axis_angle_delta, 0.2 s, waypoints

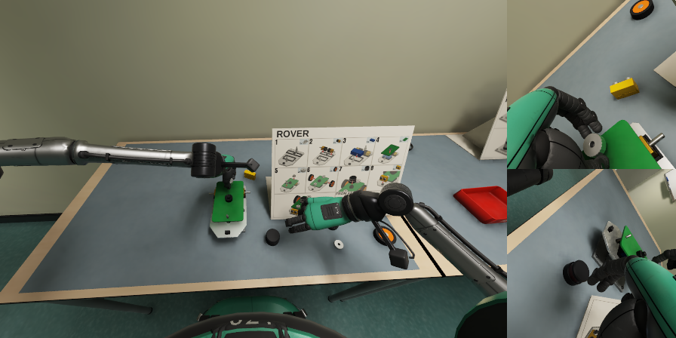R 319 -162 882, 27 6 -96, -6 100 5, 80, tips 15 -1 124, 24 94 125, 6 94 126, -10 40 66, -21 39 60. L 477 67 896, 0 -1 -100, -99 10 0, 26, tips 16 -27 124, 24 -68 126, 7 -68 125, -10 -43 56, -22 -42 51. Base. Head -2 42. Camera 118 -2 1341, 68 -2 -73, -3 -100 0

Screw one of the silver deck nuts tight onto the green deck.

right position: 0.0 -0.1 0.0; thumb: 0.0 0.0 0.0; index: 0.0 0.0 0.0; middle: 0.0 0.0 0.0; ring: 0.0 0.0 -0.1; little: 0.0 0.0 0.0
left position: 0.1 0.0 0.0; rotation: 0.02 0.00 1.00 29.5; thumb: 0.0 0.1 0.0; index: 0.0 -0.1 0.0; middle: 0.0 0.0 0.0; ring: 0.0 0.0 0.1; little: 0.1 0.1 0.1
base: 0.0 0.0 0.0
